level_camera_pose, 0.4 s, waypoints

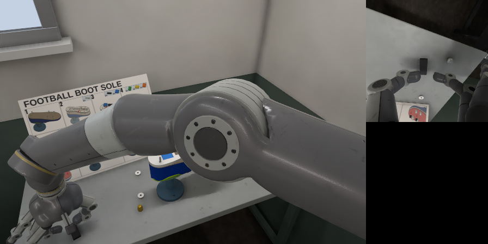R -324 618 376, -12 99 9, -81 -5 -59, 26, tips 0 -26 158, 30 124 157, 0 24 160, -30 125 157. Base. Camera 656, -1 59 81, 100 2 0
R419655344488599509419495441026t500500500i500500500m500500500r500500500 B500500500

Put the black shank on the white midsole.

R422661342492599511419500442027
